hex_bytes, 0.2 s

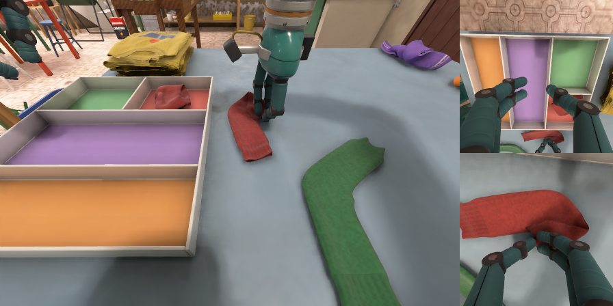R 73 198 283, -1 100 5, -12 -5 99, 1, tips 0 -10 143, 12 9 143, -12 8 144. L -273 75 223, 0 100 1, 3 -1 100, 30, tips 0 24 146, 12 -23 147, -12 -22 147. Base. Head 0 49. Camera 213, 0 75 66, 100 0 0

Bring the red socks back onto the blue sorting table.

801807807800800800FF38008008008007E57F9800800800800800800800800800C29800800800800800800800800800800800800800800
